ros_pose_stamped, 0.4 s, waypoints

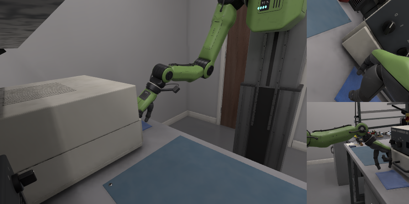R 568 -291 897, 1 -30 -95, 100 8 -2, 27, tips 15 18 124, 15 76 125, 6 44 74, -10 40 66. Camera 915 188 1182, -63 -71 -32, -73 68 -7
pose: {position: {x: 0.5684, y: -0.2906, z: 0.8967}, orientation: {x: 0.670, y: 0.726, z: -0.111, w: 0.106}}
gripper: {position: 0.0272}
thumb: {thumb_x: 0.0153, thumb_y: 0.0178, thumb_z: 0.1244}
index: {index_x: 0.0154, index_y: 0.0762, index_z: 0.1253}
middle: {middle_x: 0.0057, middle_y: 0.0438, middle_z: 0.0742}
ring: {ring_x: -0.0097, ring_y: 0.0399, ring_z: 0.0660}

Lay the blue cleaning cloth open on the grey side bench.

pose: {position: {x: 0.5685, y: -0.2907, z: 0.8761}, orientation: {x: 0.670, y: 0.727, z: -0.106, w: 0.106}}
gripper: {position: 0.0273}
thumb: {thumb_x: 0.0152, thumb_y: 0.0183, thumb_z: 0.1244}
index: {index_x: 0.0153, index_y: 0.0763, index_z: 0.1253}
middle: {middle_x: 0.0057, middle_y: 0.0438, middle_z: 0.0743}
ring: {ring_x: -0.0097, ring_y: 0.0398, ring_z: 0.0662}
